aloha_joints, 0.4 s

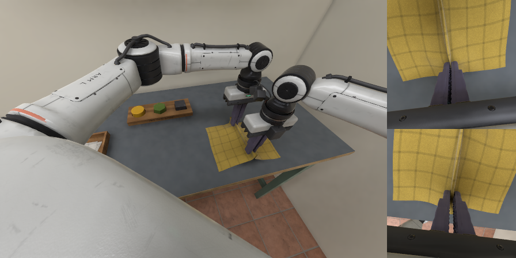R joints 90 16 -91 91 90 -89 33, 452 -24 40, 0 0 -100, 67 -75 0, 7. L joints 91 14 -94 67 93 -87 -86, 553 68 40, 0 0 -100, -66 75 0, 2. Torso joints 330. Base. Camera 137 37 445, 56 31 -76, 48 -88 0
[1.596, 0.242, -1.635, 1.165, 1.618, -1.524, -1.497, 0.02, 1.569, 0.284, -1.586, 1.591, 1.567, -1.551, 0.579, 0.06, 0.330, 0.000, 0.000, 0.000]

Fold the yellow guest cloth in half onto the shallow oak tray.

[1.601, 0.241, -1.631, 1.163, 1.620, -1.531, -1.498, 0.00, 1.573, 0.277, -1.583, 1.577, 1.577, -1.562, 0.572, 0.05, 0.330, 0.000, 0.000, 0.000]
